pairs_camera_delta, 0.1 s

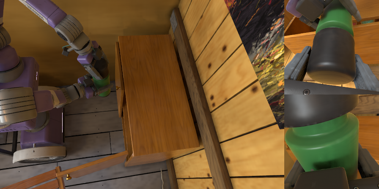R -178 -76 943, 77 -41 49, 58 77 -26, 78. L -172 -110 830, 32 50 81, 26 -87 43, 76. Camera 1772, 13 -40 -91

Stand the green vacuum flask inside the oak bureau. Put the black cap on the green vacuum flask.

R: position x=+0 y=-1 z=-2 rotation rx=+0.1 ry=+0.2 rz=+0.1 grip=-10 | L: position x=-1 y=+3 z=+5 rotation rx=+0.0 ry=+0.1 rz=+0.0 grip=+16
